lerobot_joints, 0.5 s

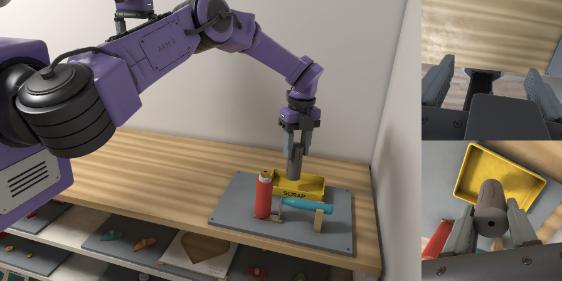R joints 113 10 -26 55 43 -71 129, 608 -460 125, 0 0 -100, 63 -77 0, 40. L joints 129 -13 31 37 21 -113 66, 599 15 379, 0 0 -100, 0 -100 0, 94. Torso joints 805. Base. Camera -238 -583 537, 83 37 -42, 40 -92 -1
{"right_j1.pos": 112.6, "right_j2.pos": 10.0, "right_j3.pos": -26.4, "right_j4.pos": 55.1, "right_j5.pos": 43.4, "right_j6.pos": -71.5, "right_j7.pos": 128.8, "right_grip.pos": 42, "left_j1.pos": 129.0, "left_j2.pos": -12.6, "left_j3.pos": 31.2, "left_j4.pos": 37.1, "left_j5.pos": 20.5, "left_j6.pos": -113.2, "left_j7.pos": 65.9, "left_grip.pos": 100, "t1.pos": 805.3, "forward.pos": 0.0, "left.pos": 0.0, "turn_left.pos": 0.0}

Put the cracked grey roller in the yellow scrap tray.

{"right_j1.pos": 108.2, "right_j2.pos": 10.5, "right_j3.pos": -25.3, "right_j4.pos": 53.3, "right_j5.pos": 43.4, "right_j6.pos": -68.3, "right_j7.pos": 127.8, "right_grip.pos": 31, "left_j1.pos": 129.2, "left_j2.pos": -12.5, "left_j3.pos": 31.3, "left_j4.pos": 37.6, "left_j5.pos": 20.5, "left_j6.pos": -112.9, "left_j7.pos": 65.8, "left_grip.pos": 100, "t1.pos": 805.4, "forward.pos": 0.2, "left.pos": 0.1, "turn_left.pos": 0.0}
